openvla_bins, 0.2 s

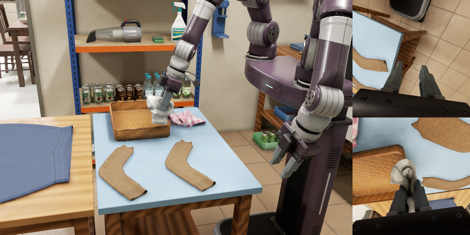R -55 -41 1241, -39 88 28, 26 39 -88, 16. L 276 130 871, -22 74 63, 37 66 -65, 37. Base. Camera 1398, 3 -92 -40

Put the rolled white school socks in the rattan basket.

103 122 155 128 128 128 26 128 128 128 128 128 128 100 128 128 128
